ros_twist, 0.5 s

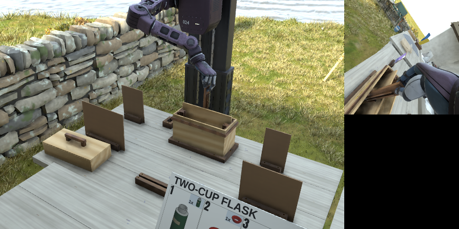R 369 215 265, 21 5 -98, 8 99 6, 1, tips 13 32 104, 19 45 105, 5 46 105, -9 36 47, -18 35 42. Base. Camera 1593 778 893, -75 -45 -49, -52 86 1

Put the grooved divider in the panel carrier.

twist: {linear: {x: 0.001, y: -0.001, z: -0.010}, angular: {x: 0.00, y: 0.00, z: 0.00}}
gripper: {position: 0.000}
thumb: {thumb_x: 0.000, thumb_y: 0.000, thumb_z: 0.000}
index: {index_x: 0.000, index_y: 0.000, index_z: 0.000}
middle: {middle_x: 0.000, middle_y: 0.000, middle_z: 0.000}
ring: {ring_x: 0.000, ring_y: 0.000, ring_z: 0.000}
little: {little_x: 0.000, little_y: 0.000, little_z: 0.000}
cmd_vel: {linear: {x: 0.000, y: 0.000}, angular: {z: 0.000}}
